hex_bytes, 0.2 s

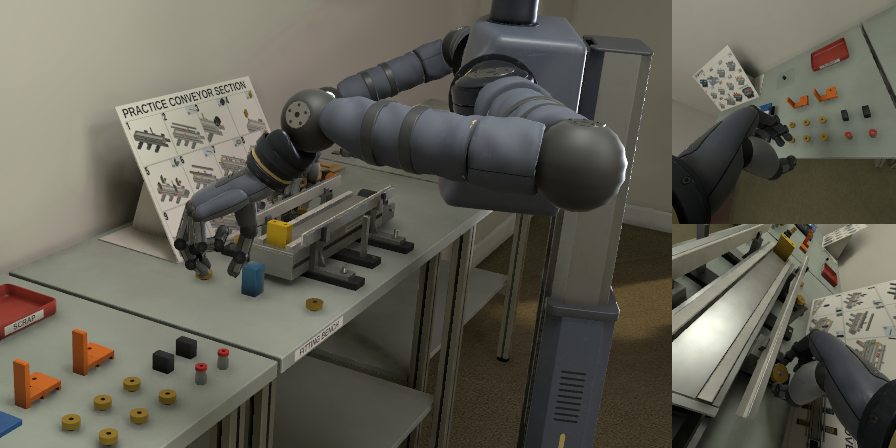R -27 644 1910, 0 100 0, -53 0 -85, 16, tips 13 25 124, 15 67 126, 7 45 70, -10 42 62, -22 41 57. L -112 463 1126, 0 100 0, 100 0 -3, 21, tips 15 -28 125, 24 -65 125, 6 -64 125, -10 -40 66, -21 -39 60. Base. Camera 684, 2 33 94, 100 -7 0

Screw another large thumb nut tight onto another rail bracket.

800800800800800800CCE7AB805800854809805800800800800800800800800800800800800800800800C80800800800800800800800800800800800800800800800800800800
